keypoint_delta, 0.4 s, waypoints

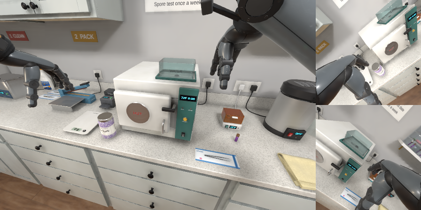R 176 112 352, 0 100 0, 24 0 97, 96, tips 17 -13 122, 29 106 124, 6 107 125, -18 107 121. L -325 166 357, 0 100 0, -24 0 -97, 96, tips 17 13 122, 29 -106 123, 6 -107 125, -18 -107 121. Camera 1435, 0 50 87, 100 0 0

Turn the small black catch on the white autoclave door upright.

L507508519503510563475481517t500484501i498519501m500518500r502518500
